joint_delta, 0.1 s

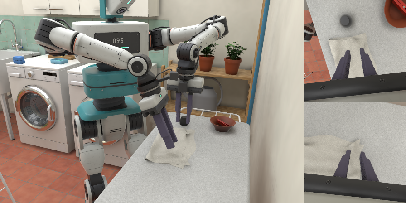R joints 104 10 -116 70 -72 50 8, 612 19 951, 28 30 -91, 73 -68 0, 28. L joints 108 34 -112 100 102 -76 17, 462 154 943, 0 0 -100, 71 71 0, 28. Torso joints 372. Camera 1225 -338 1345, -85 40 -35, 42 91 1

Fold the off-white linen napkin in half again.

R497498500495500499498472 L499497499495501497498472
